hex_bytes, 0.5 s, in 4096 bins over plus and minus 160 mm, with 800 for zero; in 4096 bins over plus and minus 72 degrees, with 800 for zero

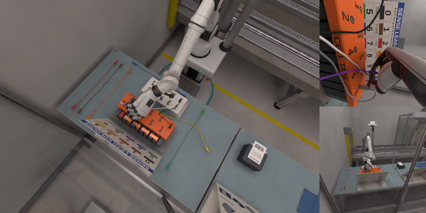R -125 952 337, -78 61 16, -25 -7 -97, 0, tips 24 50 155, 26 77 157, 10 63 89, -14 61 80, -31 59 72. Base. Camera 1113, 5 94 35, 100 -5 0

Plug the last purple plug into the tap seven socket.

8218248027F77F680BFFF800800800800800800800800800800800800800800800800800800
